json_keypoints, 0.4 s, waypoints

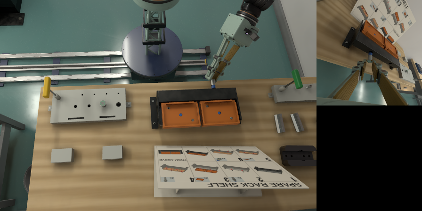R 579 204 62, 65 -44 -62, 0 -82 57, 24. Base. Camera 977 -108 871, -32 8 -94, 7 100 6
{"arm": {"points": [501.6, 257.0, 136.8, 579.2, 222.0, 49.4, 579.0, 186.3, 74.4]}, "base": [0.0, 0.0, 0.000]}

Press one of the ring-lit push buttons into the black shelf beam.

{"arm": {"points": [506.5, 255.8, 137.6, 583.5, 211.9, 56.0, 583.7, 195.1, 67.8]}, "base": [0.0, -0.4, 0.000]}
